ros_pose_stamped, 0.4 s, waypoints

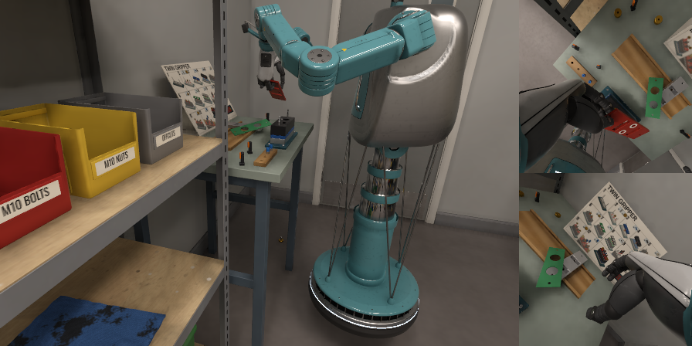R 469 -222 1034, 0 0 -100, 100 -1 0, 69, tips 15 5 124, 24 89 126, 6 89 125. L 446 77 1083, -14 -84 -52, -8 -52 85, 0, tips 12 -40 123, 26 -51 124, 5 -54 125. Base. Camera 332 1226 1210, 11 -92 -37, -99 -13 3
right_pose: {position: {x: 0.4695, y: -0.2220, z: 1.0340}, orientation: {x: 0.711, y: 0.704, z: 0.001, w: 0.002}}
right_gripper: {position: 0.0694}
right_thumb: {thumb_x: 0.0152, thumb_y: 0.0047, thumb_z: 0.1240}
right_index: {index_x: 0.0236, index_y: 0.0892, index_z: 0.1257}
right_middle: {middle_x: 0.0064, middle_y: 0.0891, middle_z: 0.1251}
left_pose: {position: {x: 0.4461, y: 0.0771, z: 1.0830}, orientation: {x: 0.870, y: -0.070, z: -0.040, w: 0.486}}
left_gripper: {position: 0.0000}
left_thumb: {thumb_x: 0.0123, thumb_y: -0.0405, thumb_z: 0.1234}
left_index: {index_x: 0.0256, index_y: -0.0508, index_z: 0.1245}
left_middle: {middle_x: 0.0053, middle_y: -0.0537, middle_z: 0.1250}
base: {forward: 0.0000, left: 0.0000, turn_left: 0.000}

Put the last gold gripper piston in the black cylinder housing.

right_pose: {position: {x: 0.4714, y: -0.2218, z: 1.0329}, orientation: {x: 0.711, y: 0.704, z: 0.000, w: 0.002}}
right_gripper: {position: 0.0702}
right_thumb: {thumb_x: 0.0151, thumb_y: 0.0046, thumb_z: 0.1239}
right_index: {index_x: 0.0235, index_y: 0.0891, index_z: 0.1258}
right_middle: {middle_x: 0.0063, middle_y: 0.0893, middle_z: 0.1251}
left_pose: {position: {x: 0.4485, y: 0.0776, z: 1.0826}, orientation: {x: 0.869, y: -0.070, z: -0.039, w: 0.488}}
left_thumb: {thumb_x: 0.0212, thumb_y: -0.0727, thumb_z: 0.1063}
left_index: {index_x: 0.0194, index_y: -0.0356, index_z: 0.1167}
left_middle: {middle_x: 0.0050, middle_y: -0.0373, middle_z: 0.1158}
base: {forward: -0.0137, left: 0.0001, turn_left: 0.000}
